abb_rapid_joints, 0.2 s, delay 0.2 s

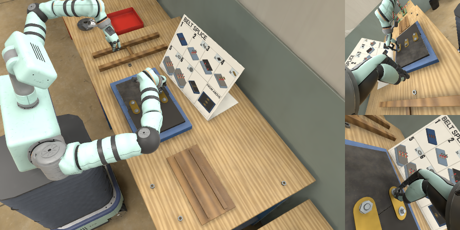R joints 103 42 -79 93 87 -70 70, 591 14 917, 0 0 -100, 86 50 0, 5, tips 14 27 104, 13 52 106, 5 38 54. L joints 71 95 -41 112 144 -79 -6, 470 271 1004, -1 1 -100, -42 91 1, 0, tips 11 -41 102, 17 -35 103, 3 -39 104. Torso joints 161. Base. Camera 290 -717 1887, 25 50 -83, 90 -44 0
T_ROB_R: MoveAbsJ [103.3,42.2,-78.8,92.6,87.3,-69.6,69.7], vmax, fine, tool0;
T_ROB_R: g_MoveTo 5.1;
T_ROB_R: Set_thumb [13.8,27.2,104.5];
T_ROB_R: Set_index [13.3,52.2,105.7];
T_ROB_R: Set_middle [5.4,37.6,54.4];
T_ROB_L: MoveAbsJ [70.9,94.9,-40.7,111.9,143.5,-78.6,-6.4], vmax, fine, tool0;
T_ROB_L: g_MoveTo 0.0;
T_ROB_L: Set_thumb [11.0,-41.4,101.7];
T_ROB_L: Set_index [17.3,-34.9,102.8];
T_ROB_L: Set_middle [3.4,-39.2,104.0];
Set_torso [161.3];
Set_base [0.0,0.0,0.0];

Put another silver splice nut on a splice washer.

T_ROB_R: MoveAbsJ [102.8,42.1,-78.9,92.5,86.7,-69.3,69.7], vmax, fine, tool0;
T_ROB_R: g_MoveTo 0.0;
T_ROB_R: Set_thumb [13.3,35.2,101.7];
T_ROB_R: Set_index [14.5,43.9,103.1];
T_ROB_R: Set_middle [5.4,37.7,54.5];
T_ROB_L: MoveAbsJ [71.0,94.8,-40.7,111.7,143.5,-78.7,-6.3], vmax, fine, tool0;
T_ROB_L: Set_thumb [14.4,-47.0,99.4];
T_ROB_L: Set_index [17.0,-33.3,101.9];
T_ROB_L: Set_middle [3.6,-37.2,103.0];
